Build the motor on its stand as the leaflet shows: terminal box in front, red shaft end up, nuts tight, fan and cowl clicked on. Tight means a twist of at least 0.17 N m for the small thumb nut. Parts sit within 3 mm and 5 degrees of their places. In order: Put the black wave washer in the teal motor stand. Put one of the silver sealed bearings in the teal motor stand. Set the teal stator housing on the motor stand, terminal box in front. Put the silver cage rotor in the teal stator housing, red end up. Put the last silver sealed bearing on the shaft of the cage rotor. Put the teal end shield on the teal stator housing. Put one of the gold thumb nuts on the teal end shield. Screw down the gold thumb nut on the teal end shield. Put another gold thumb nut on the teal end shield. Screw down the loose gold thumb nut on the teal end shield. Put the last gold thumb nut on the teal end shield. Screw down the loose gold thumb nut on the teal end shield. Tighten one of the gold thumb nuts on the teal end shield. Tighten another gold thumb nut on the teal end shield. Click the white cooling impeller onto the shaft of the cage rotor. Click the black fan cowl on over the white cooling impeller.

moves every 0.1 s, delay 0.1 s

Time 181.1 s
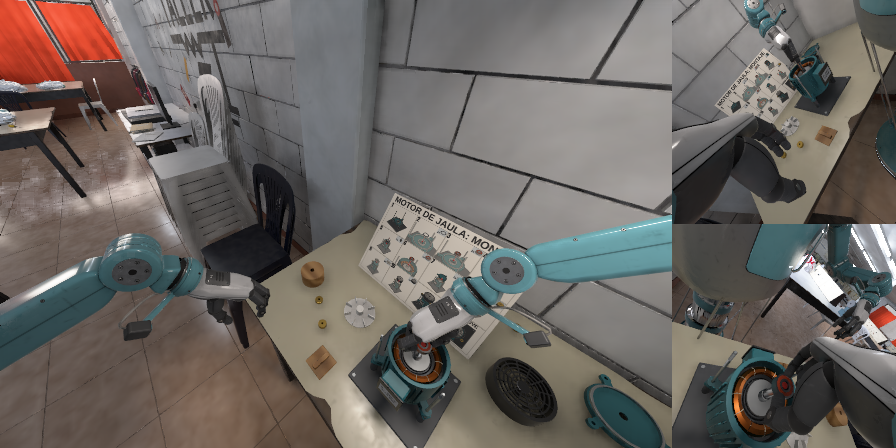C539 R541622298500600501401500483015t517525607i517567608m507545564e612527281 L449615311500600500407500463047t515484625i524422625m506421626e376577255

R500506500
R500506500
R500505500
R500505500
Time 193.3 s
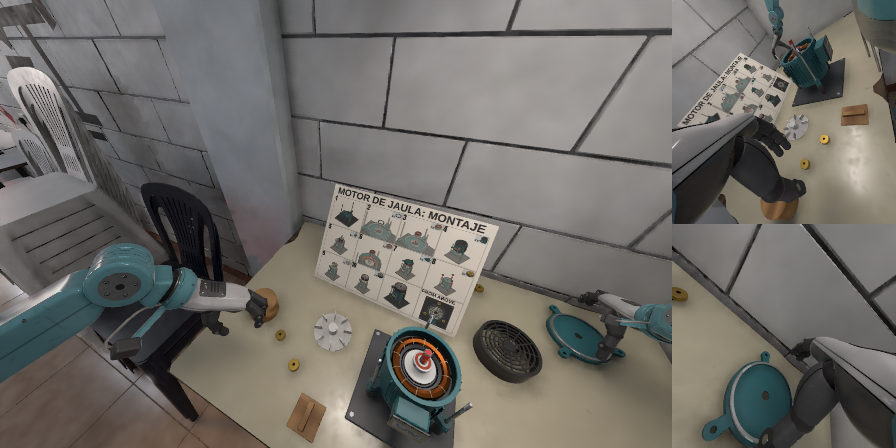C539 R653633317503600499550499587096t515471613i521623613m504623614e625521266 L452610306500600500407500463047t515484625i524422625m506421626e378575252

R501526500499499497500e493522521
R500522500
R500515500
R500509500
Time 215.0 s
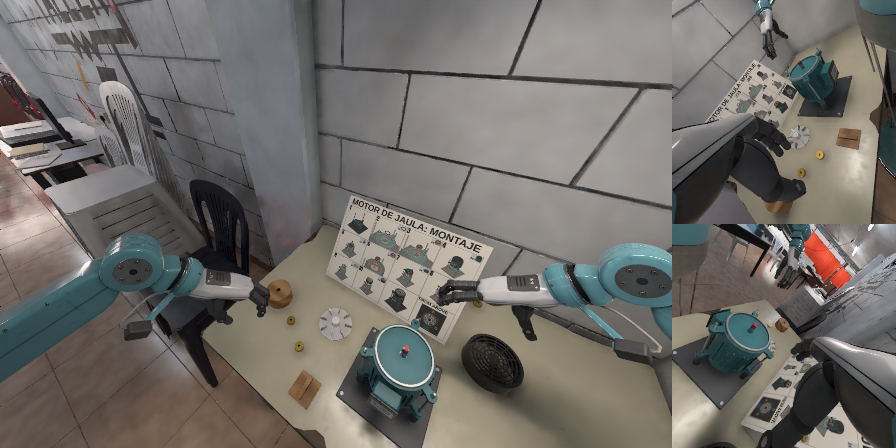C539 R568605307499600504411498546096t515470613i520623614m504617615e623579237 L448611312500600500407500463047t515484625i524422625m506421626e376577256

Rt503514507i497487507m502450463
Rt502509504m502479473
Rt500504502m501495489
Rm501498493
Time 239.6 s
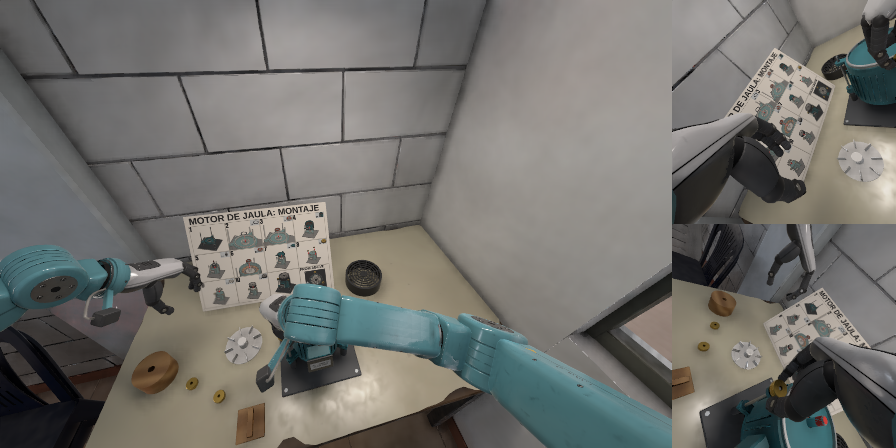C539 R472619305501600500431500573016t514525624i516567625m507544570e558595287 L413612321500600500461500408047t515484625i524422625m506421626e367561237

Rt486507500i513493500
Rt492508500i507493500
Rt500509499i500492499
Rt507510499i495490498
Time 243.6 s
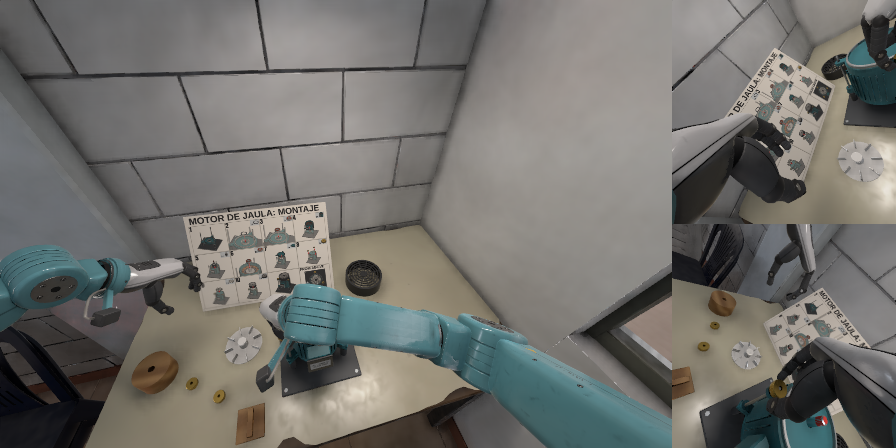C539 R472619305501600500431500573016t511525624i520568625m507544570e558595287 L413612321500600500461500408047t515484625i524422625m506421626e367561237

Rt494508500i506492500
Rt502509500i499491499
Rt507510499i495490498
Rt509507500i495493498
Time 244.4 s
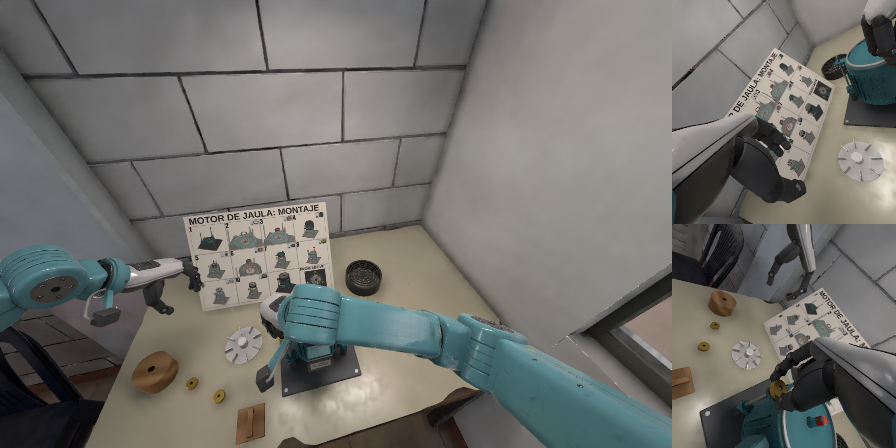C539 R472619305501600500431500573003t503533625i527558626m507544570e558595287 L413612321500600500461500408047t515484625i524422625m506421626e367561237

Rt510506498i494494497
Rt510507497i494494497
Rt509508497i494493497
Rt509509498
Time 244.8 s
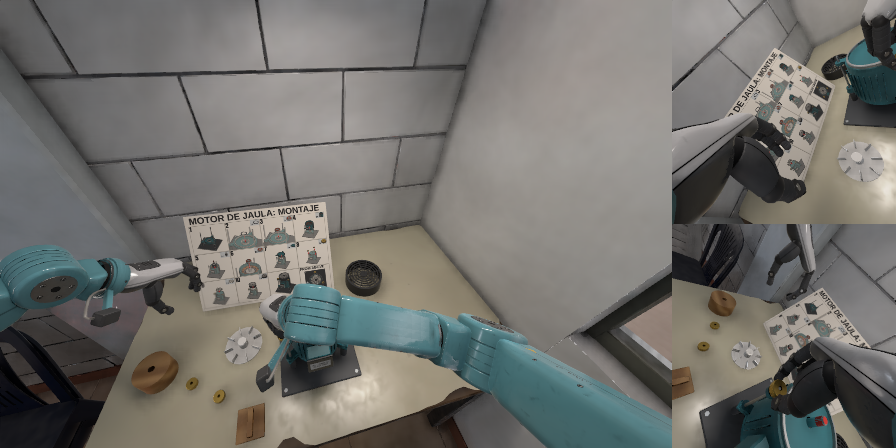C539 R472619305501600500431500573008t509530625i521562626m507544570e558595287 L413612321500600500461500408047t515484625i524422625m506421626e367561237

Rt504500500i497501500
Rt502498500i499503500
Rt501496499i499505500
Rt498497500i501503500
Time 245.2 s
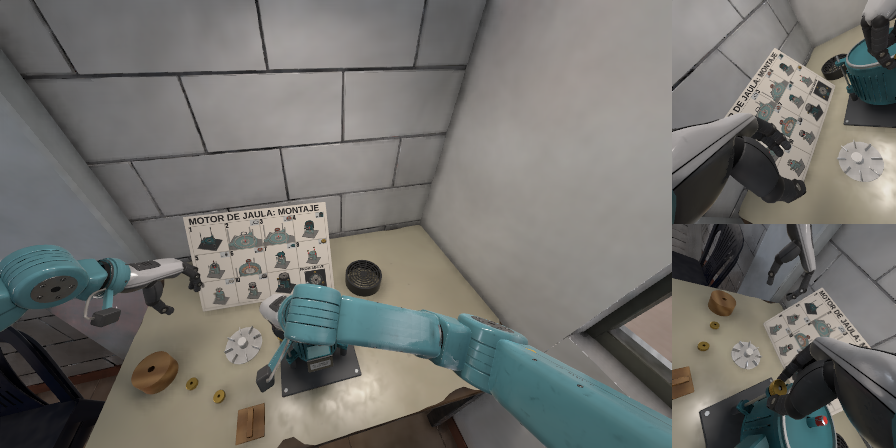C539 R472620305501600500431500573012t514528625i516565626m507544570e558595287 L413612321500600500461500408047t515484625i524422625m506421626e367561237

Rt493499500i507501500
Rt487503500i512497500
Rt486507500i513494500
Rt491508500i508493500
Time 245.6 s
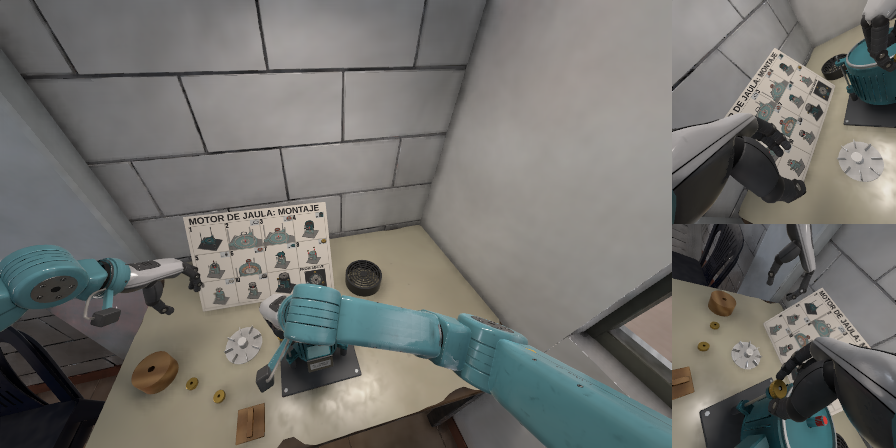C539 R472619305501600500431500573015t508526625i523567626m507544570e558595287 L413612321500600500461500408047t515484625i524422625m506421626e367561237

Rt499508499i502492499
Rt506510499i496490498
Rt508510499i495490498
Rt508506500i495494499
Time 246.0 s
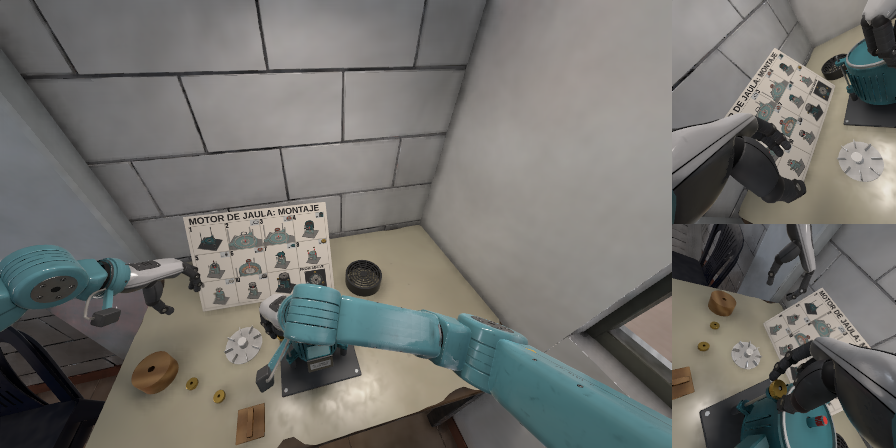C539 R472619305501600500431500573002t501534624i529558625m507544570e558595287 L413612321500600500461500408047t515484625i524422625m506421626e367561237

Rt508505500
Rt509505499i495495497
R500501500t510505499i495495497
Rt510505498i494495497
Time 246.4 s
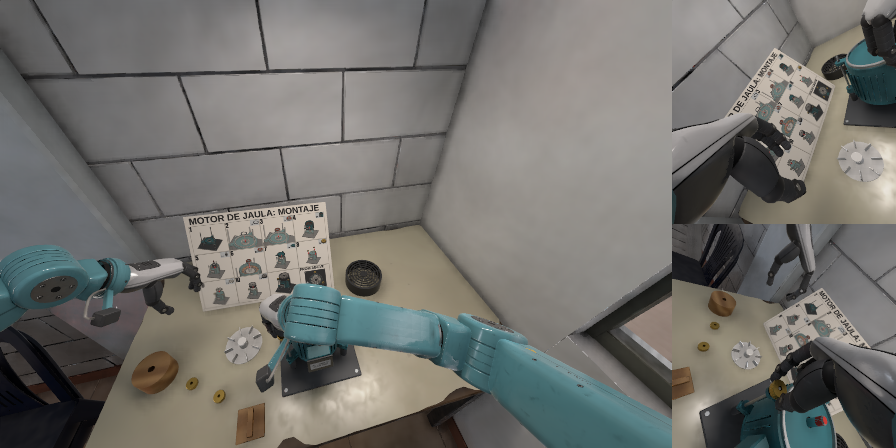C539 R472619305501600500431500573003t503533625i526559626m507544570e558595287 L413612321500600500461500408047t515484625i524422625m506421626e367561237

Rt511506498i494494498
Rt511507498i494493498
Rt510509498i495492498
hold
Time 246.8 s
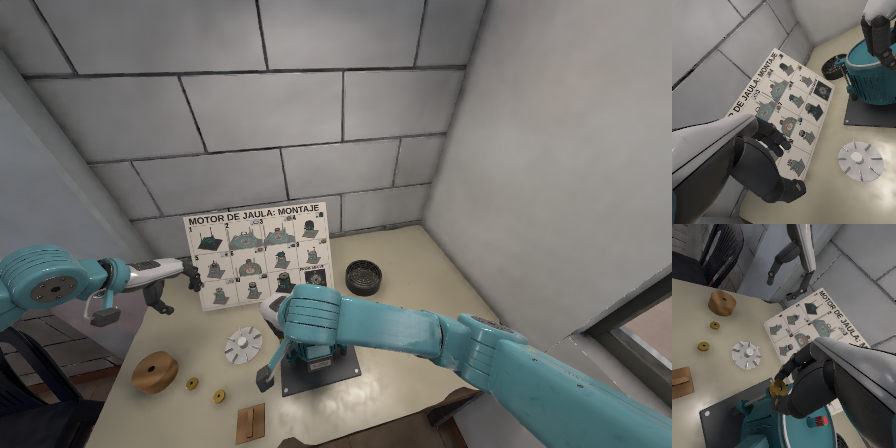C539 R472620305501600500431500573009t510529625i519563626m507544570e558595287 L413612321500600500461500408047t515484625i524422625m506421626e367561237

Rt503499499i498501499
Rt501496499i499504499
Rt500496500i500504500
Rt495497500i505503500
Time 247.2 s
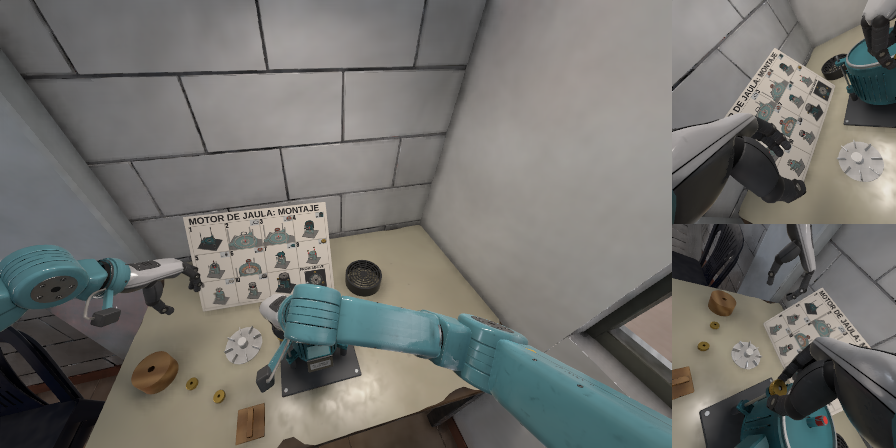C539 R472620305501600500431500573012t515527624i515565625m507544570e558595287 L413612321500600500461500408047t515484625i524422625m506421626e367561237

Rt489501500i510499500
Rt486505500i514495500
Rt488507500i511493500
Rt496508500i505492500
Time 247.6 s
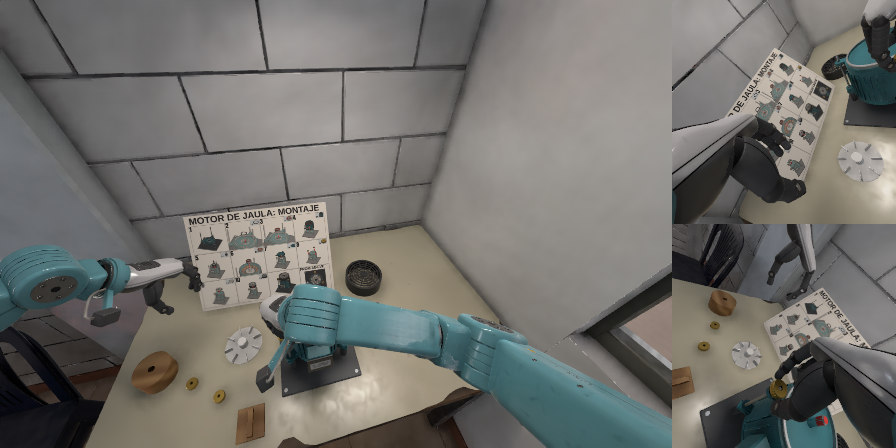C539 R472620305501600500431500573014t505526624i525566626m507544570e558595287 L413612321500600500461500408047t515484625i524422625m506421626e367561237

Rt503510499i498491498
Rt508511499i494490497
Rt509506500i495493498
hold
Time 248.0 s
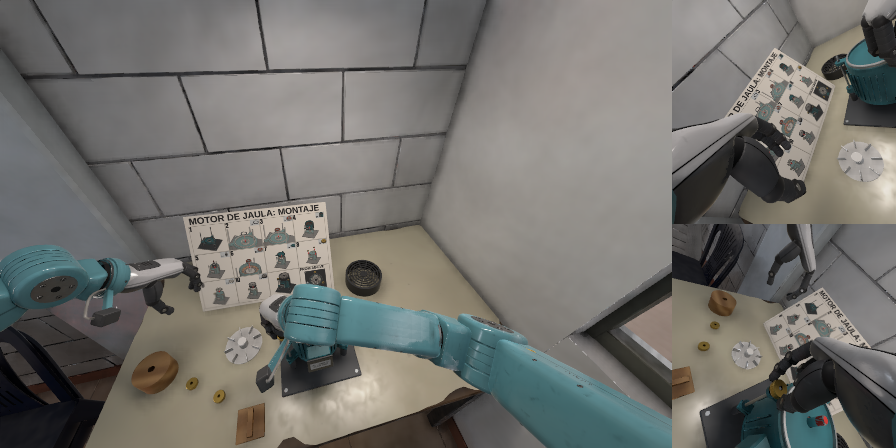C539 R472620305501600500431500573001t501535624i529557625m507544570e558595287 L413612321500600500461500408047t515484625i524422625m506421626e367561237

Rt508505499i495495498
Rt509505499
Rt510505498i494495497
Rt510506498i494494497
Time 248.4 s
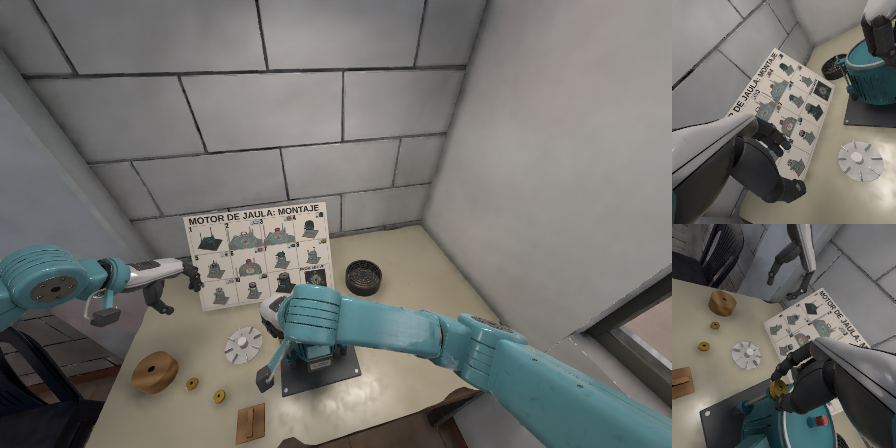C539 R472620305501600500431500573005t504532625i526559626m507544570e558595287 L413612321500600500461500408047t515484625i524422625m506421626e367561237

Rt510507498i493494498
Rt509509498i494493498
Rt508509498
Rt503500500i497500500
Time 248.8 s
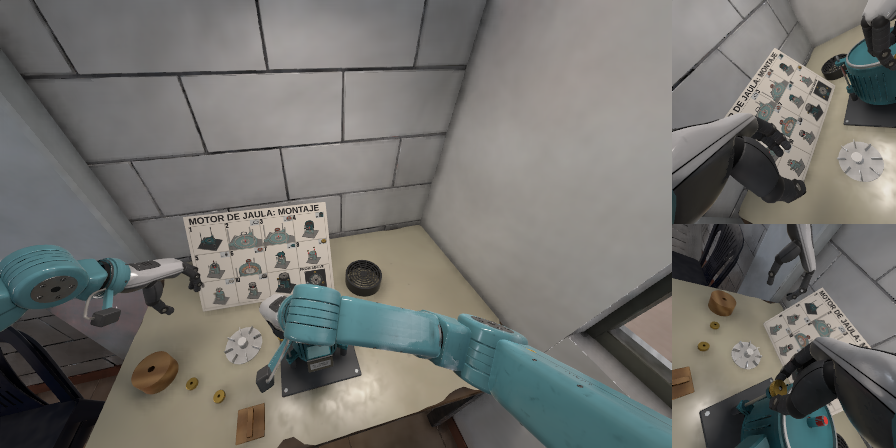C539 R472620305501600500431500573010t512529625i518563626m507544570e558595287 L413612321500600500461500408047t515484625i524422625m506421626e367561237

Rt501497499i499503499
Rt501495499i500504499
Rt498497500i503503500
Rt492500500i508501500
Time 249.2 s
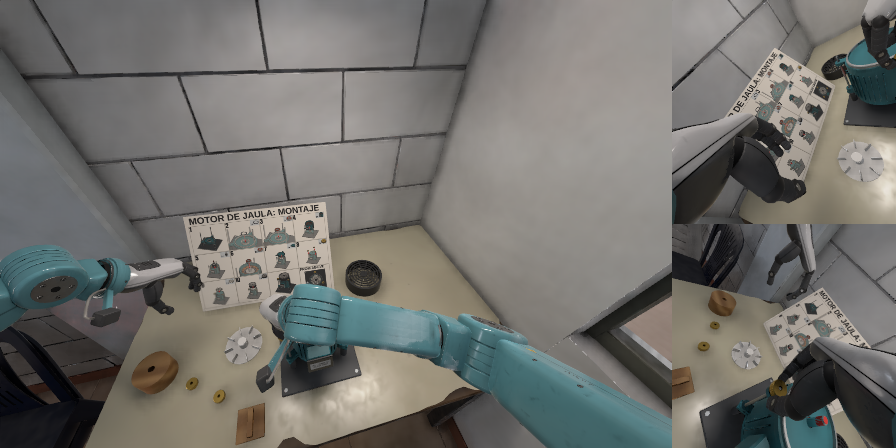C539 R472620305501600500431500573014t515526624i515566625m507544570e558595287 L413612321500600500461500408047t515484625i524422625m506421626e367561237

Rt487504500i513496500
Rt486507500i513493500
Rt492508500i507493500
Rt500509499i500492499
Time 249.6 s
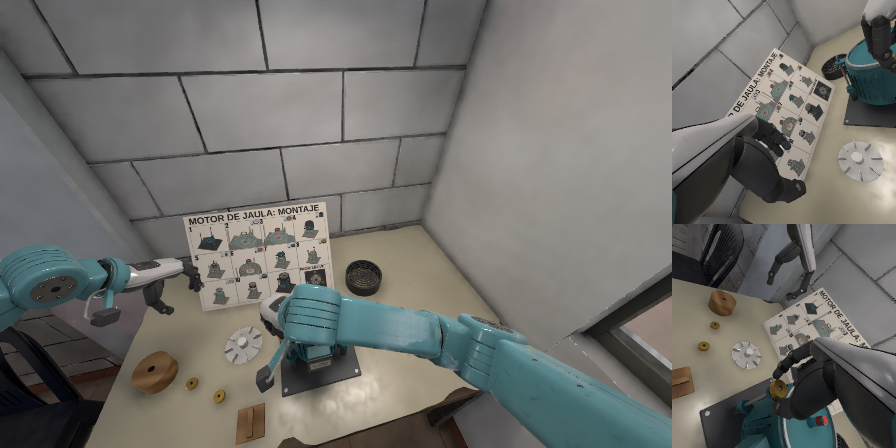C539 R472620305501600500431500573011t502528625i528564625m507544570e558595287 L413612321500600500461500408047t515484625i524422625m506421626e367561237

Rt507510499i495491498
Rt508509499i494491498
Rt508505500i496494499
Ri496494498
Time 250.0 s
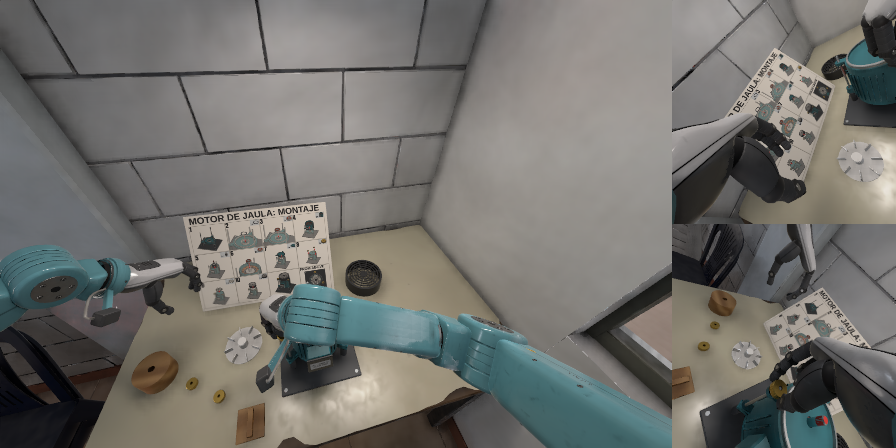C539 R472620305501600500431500573001t502535624i528558625m507544570e558595287 L413612321500600500461500408047t515484625i524422625m506421626e367561237

Rt509505499i495495497
Rt510505498i494495497
Rt511505498i494495497
Rt511506498i494494498
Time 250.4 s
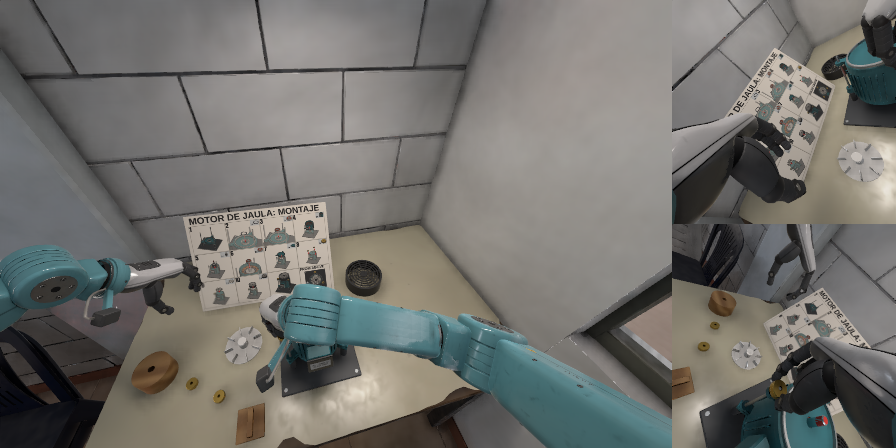C539 R472620305501600500431500573005t504532624i525560625m507544570e558595287 L413612321500600500461500408047t515484625i524422625m506421626e367561237

Rt511508498i495493498
Ri495492498
Rt507509497
Rt502498500i498502500
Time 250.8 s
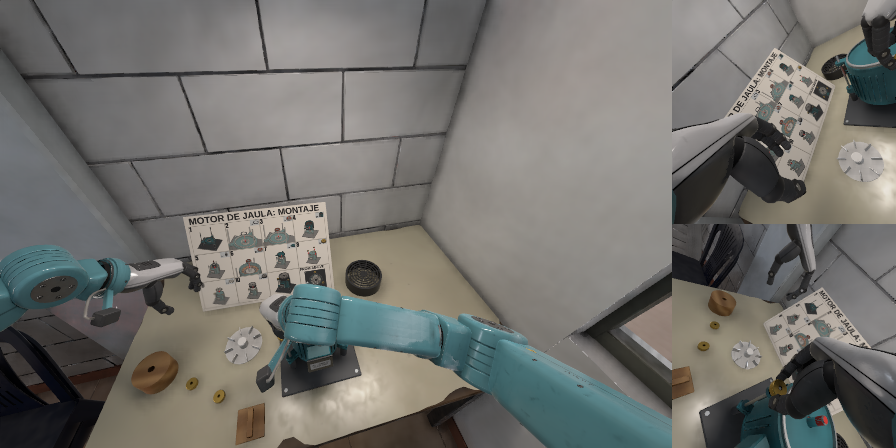C539 R472620305501600500431500573010t513529625i517563626m507544570e558595287 L413612321500600500461500408047t515484625i524422625m506421626e367561237

Rt501495500i500504500
Rt499496500i501504500
Rt494498500i506502500
Rt488502500i511498500
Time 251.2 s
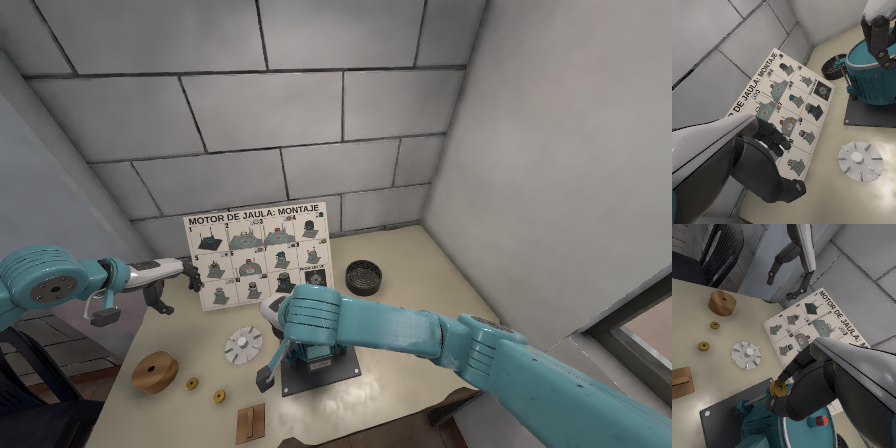C539 R472620305501600500431500573015t515525625i515567626m507544570e558595287 L413612321500600500461500408047t515484625i524422625m506421626e367561237

Rt486506500i514494500
Rt490508499i510493499
Rt497509500i503492499
Rt504509499i497491498
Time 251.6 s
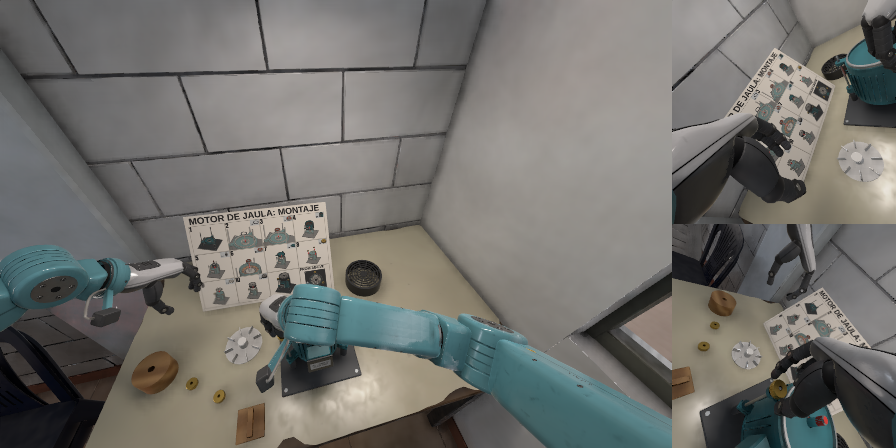C539 R472620305501600500431500573009t500529625i530562626m507544570e558595287 L413612321500600500461500408047t515484625i524422625m506421626e367561237

Rt507510499i494490498
Rt508506500i495494499
Rt508505500
Rt509505499i496495497
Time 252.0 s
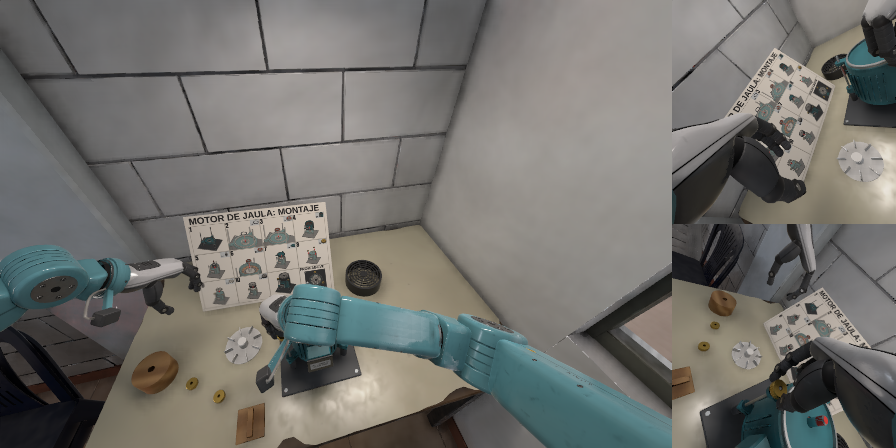C539 R472620305501600500431500573002t502534624i528557626m507544570e558595287 L413612321500600500461500408047t515484625i524422625m506421626e367561237

Rt509505498i495495497
Rt510506498i494495497
Rt510506498i493494498
Rt510508498i494493498
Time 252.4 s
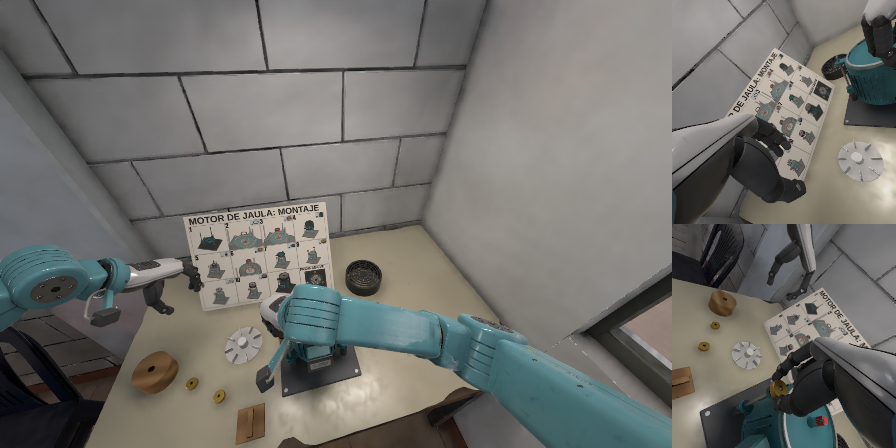C539 R472620305501600500431500573006t506531624i524561626m507544570e558595287 L413612321500600500461500408047t515484625i524422625m506421626e367561237

Rt509509498i495492498
Rt508509497i497492497
Rt503499499i497501499
Rt501496499i499504499
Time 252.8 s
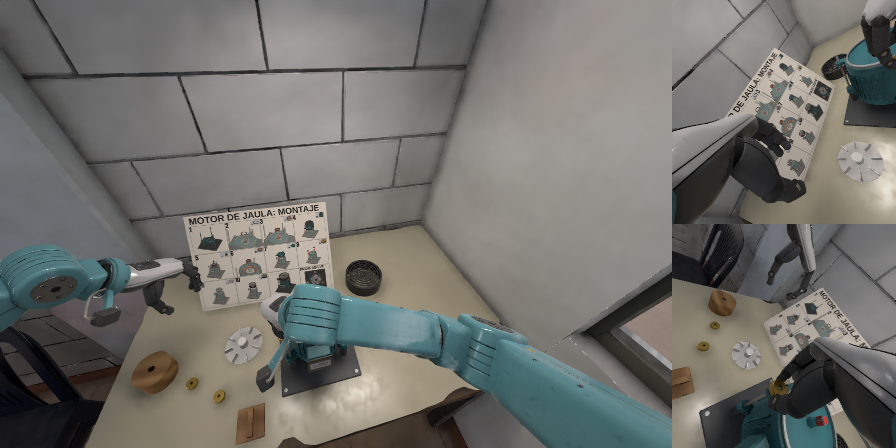C539 R472620305501600500431500573010t514529625i516563626m507544570e558595287 L413612321500600500461500408047t515484625i524422625m506421626e367561237

Rt500496500i500505500
R500500500t497497500i504503500
Rt490500500i509499500
Rt486505500i513495500
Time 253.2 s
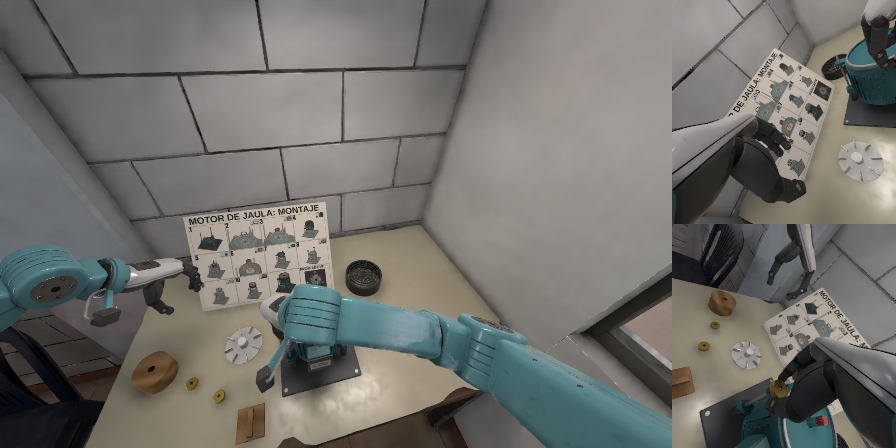C539 R472620305501600500431500573016t514525624i516568625m507544570e558595287 L413612321500600500461500408047t515484625i524422625m506421626e367561237

Rt487507500i512493500
Rt494508500i506493500
Rt502509500i499492499
Rt507510499i495490498
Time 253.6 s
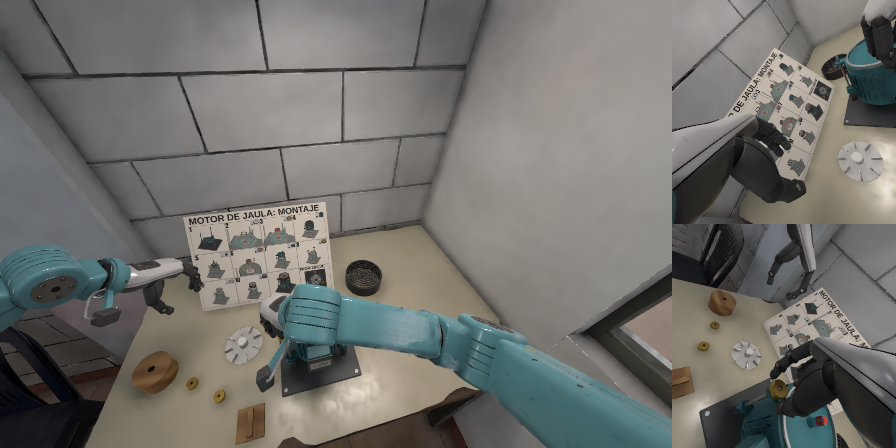C539 R472620305501600500431500573007t499531624i531561626m507544570e558595287 L413612321500600500461500408047t515484625i524422625m506421626e367561237

Rt509507500i495492498
Ri496494498
Ri495494498
Rt509505499i495495498
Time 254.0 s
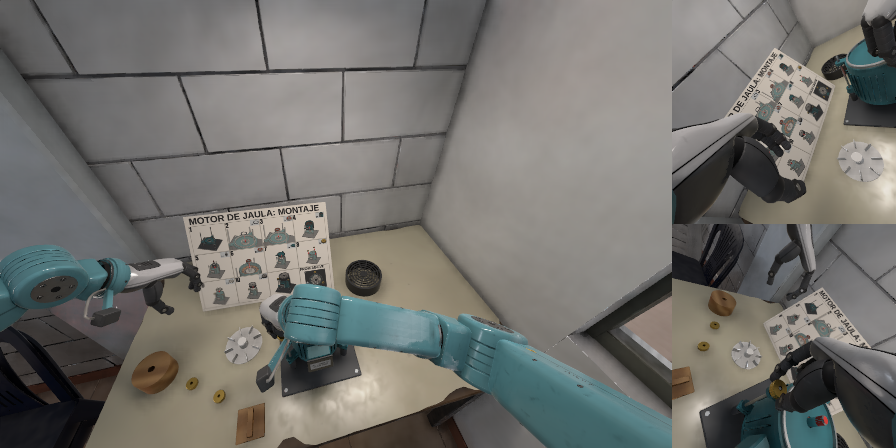C539 R472620305501600500431500573003t503534625i528558626m507544570e558595287 L413612321500600500461500408047t515484625i524422625m506421626e367561237

Rt510505498i494495497
Rt511506498i494495497
Rt511507498i494494497
Rt510508498i494493498
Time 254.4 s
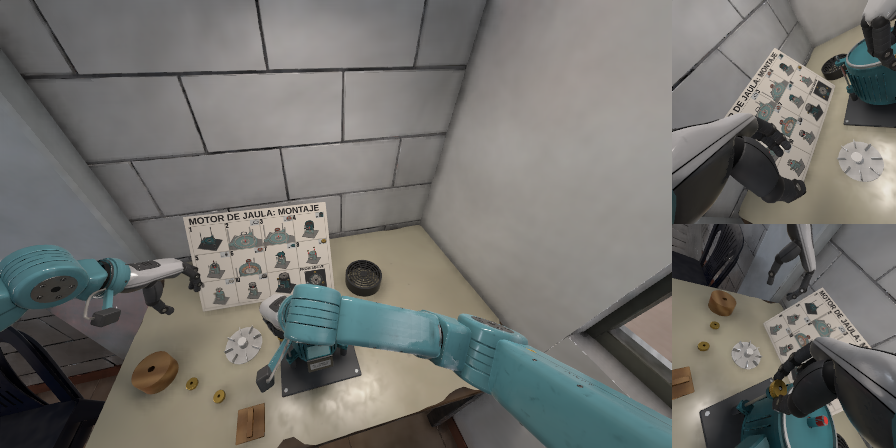C539 R472620305501600500431500573008t507530625i522562626m507544570e558595287 L413612321500600500461500408047t515484625i524422625m506421626e367561237

Rt509509498
Rt504500500i497500500
Rt502497499i499502499
Rt501495499i500504499
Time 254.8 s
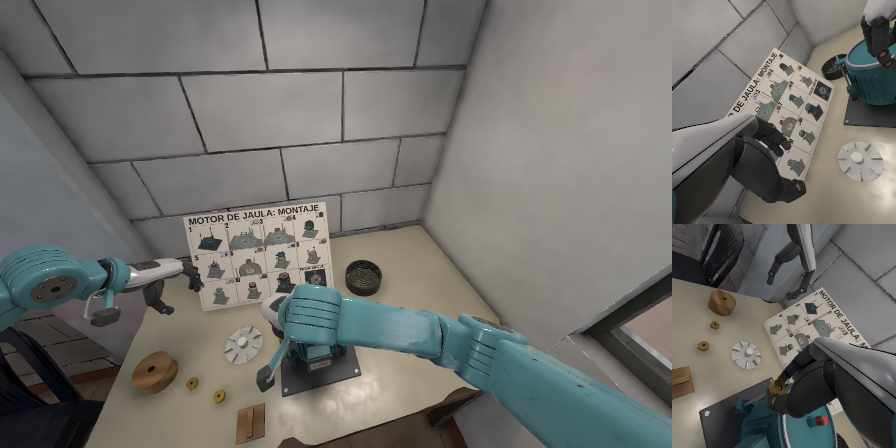C539 R472620305501600500431500573011t514528625i515564626m507544570e558595287 L413612321500600500461500408047t515484625i524422625m506421626e367561237

Rt499497500i502503500
Rt493499500i507501500
Rt487503500i512497500
Rt486507500i513494500
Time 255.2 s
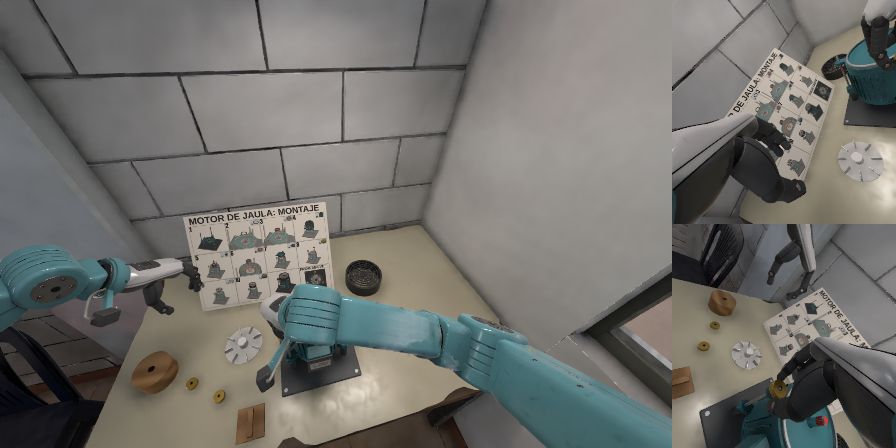C539 R472620305501600500431500573016t511525625i520567625m507544570e558595287 L413612321500600500461500408047t515484625i524422625m506421626e367561237

Rt491508500i508493500
Rt498509499i501492499
Rt505510499i496491498
Rt508510499i495490498
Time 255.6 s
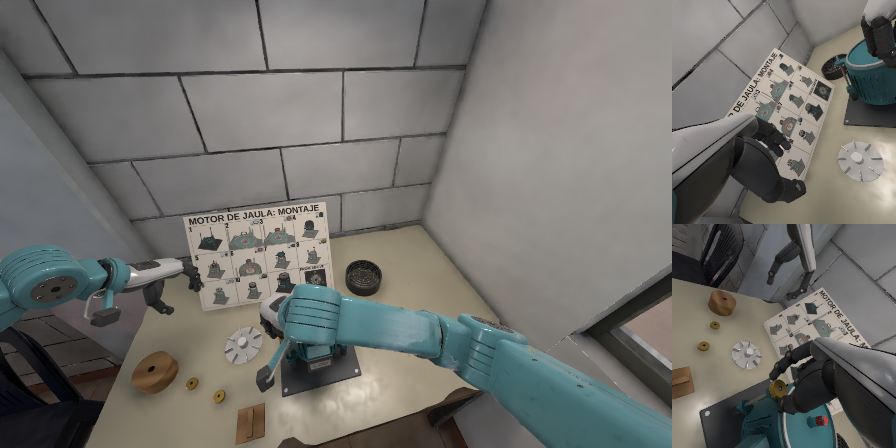C539 R472620305501600500431500573003t500534624i530558625m507544570e558595287 L413612321500600500461500408047t515484625i524422625m506421626e367561237

Rt508506500i495494499
hold
Rt508505499i495495498
Rt510505498i495495497
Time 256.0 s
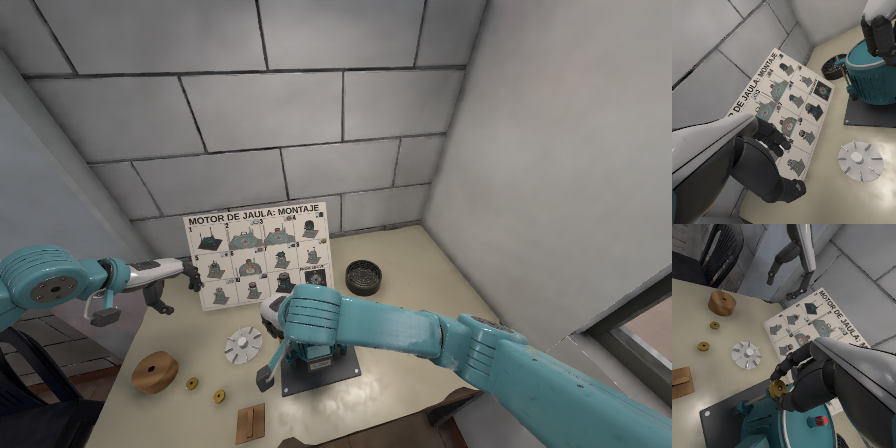C539 R472620305501600500431500573003t502534625i527558626m507544570e558595287 L413612321500600500461500408047t515484625i524422625m506421626e367561237

Rt511505498i494495497
Rt511506498i494494497
Rt510507498i494493497
Rt510509498
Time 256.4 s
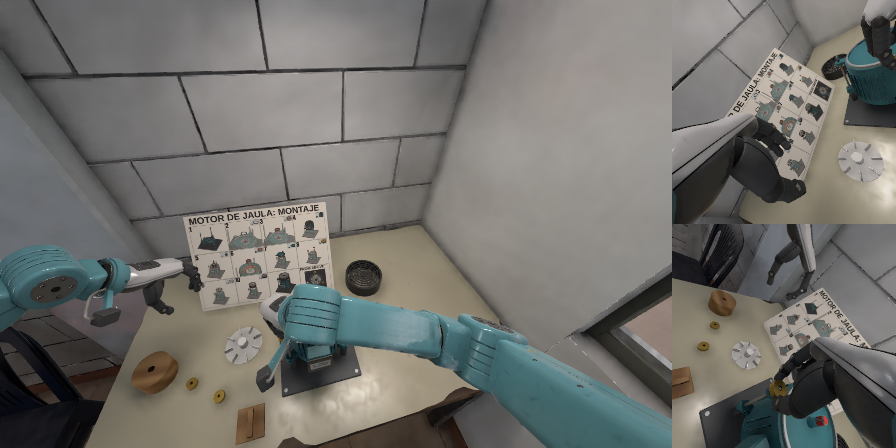C539 R472620305501600500431500573009t509530624i520562626m507544570e558595287 L413612321500600500461500408047t515484625i524422625m506421626e367561237

Ri497491498
Rt503499500i498501500
Rt501496500i499504500
Rt500496500i501504500
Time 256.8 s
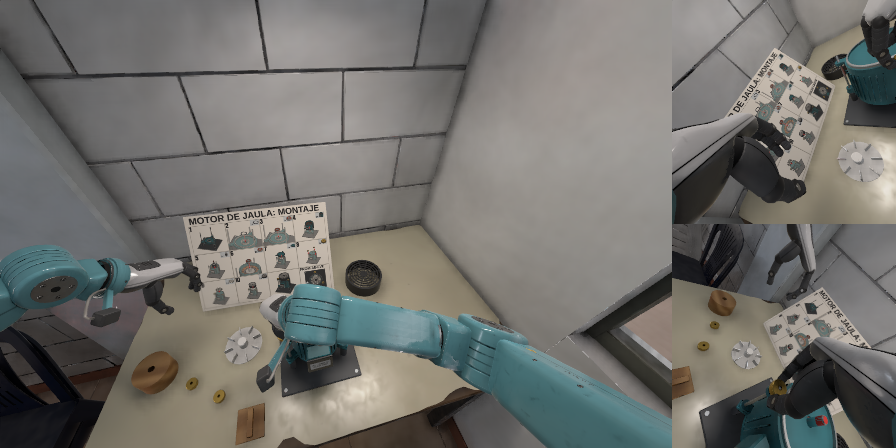C539 R472620305501600500431500573012t515528625i515564626m507544570e558595287 L413612321500600500461500408047t515484625i524422625m506421626e367561237

Rt496498500i505503500
Rt489501500i510499500
Rt485505500i513495500
Rt488507500i511493500
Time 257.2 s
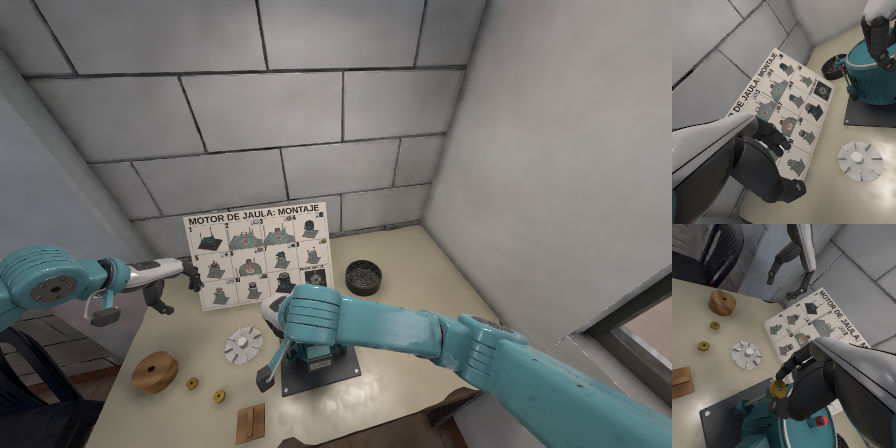C539 R472620305501600500431500573015t507526625i523567626m507544570e558595287 L413612321500600500461500408047t515484625i524422625m506421626e367561237

Rt496508499i505492499
Rt504510499i498491498
Rt508510499i494490498
Rt508506500
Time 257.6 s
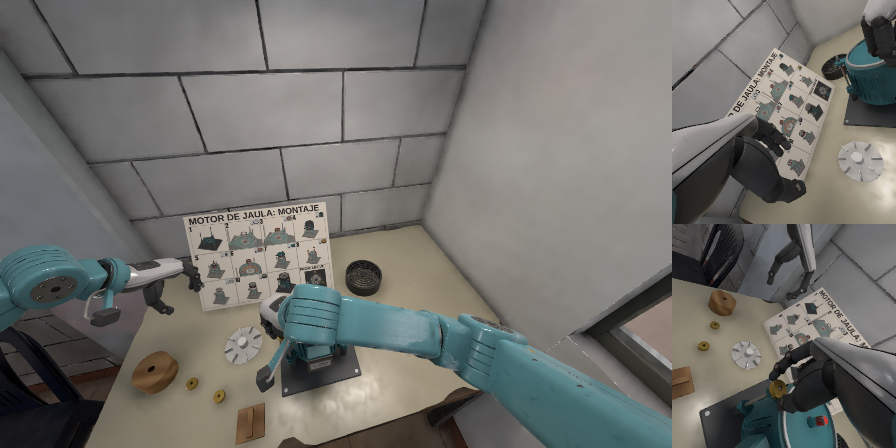C539 R472620305501600500431500573001t501534624i529557625m507544570e558595287 L413612321500600500461500408047t515484625i524422625m506421626e367561237

Ri496494498
Rt508505499i495495498
R500501500t509505498i495495497
Rt510505498i494495497
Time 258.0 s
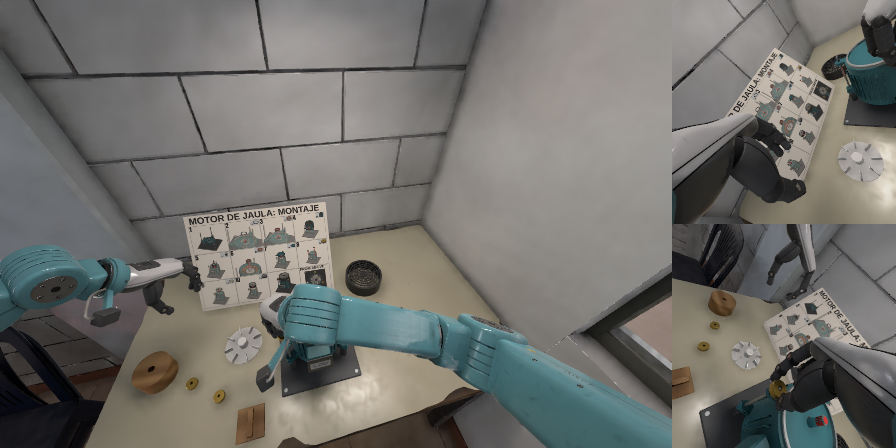C539 R472620305501600500431500573003t503533625i526559626m507544570e558595287 L413612321500600500461500408047t515484625i524422625m506421626e367561237

Rt511506498i494494497
Rt511507498i494494498
Rt511508498i495493498
Ri496492498
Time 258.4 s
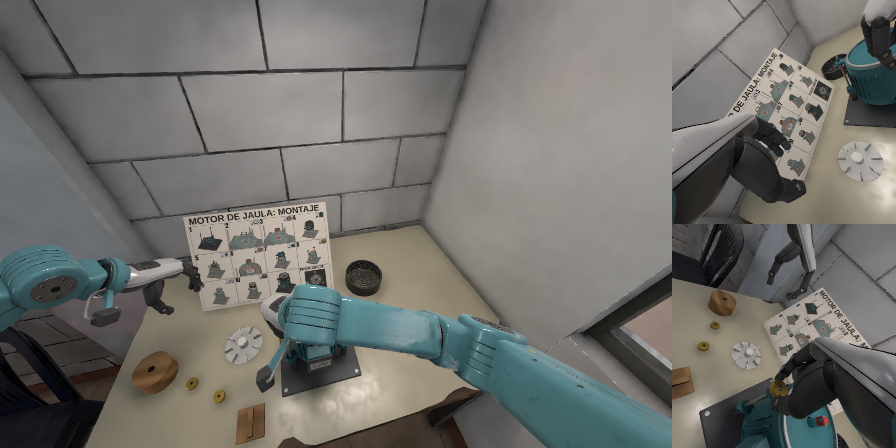C539 R472620305501600500431500573009t510529625i519563626m507544570e558595287 L413612321500600500461500408047t515484625i524422625m506421626e367561237

Rt504500500i497501500
Rt501497500i498503500
Rt501496500i500504500
Rt498497499i503503499
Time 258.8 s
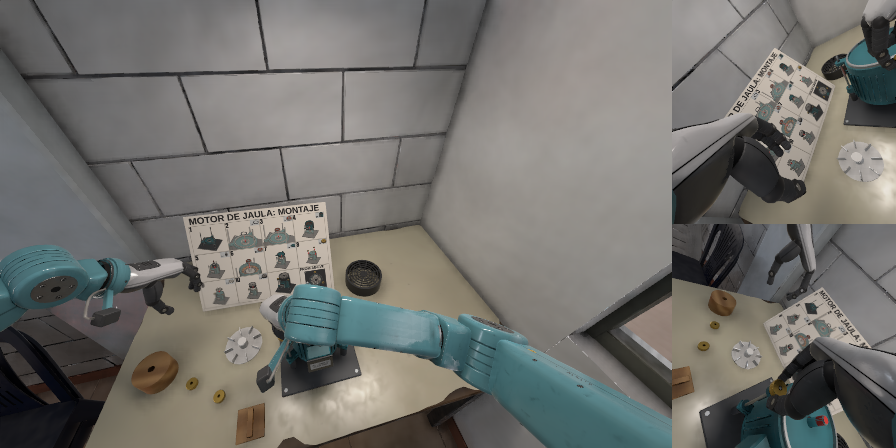C539 R472620305501600500431500573013t515527625i515565626m507544570e558595287 L413612321500600500461500408047t515484625i524422625m506421626e367561237

Rt491500500i508501500
Rt486504500i512497500
Rt486507500i513493500
Rt493508500i508492500
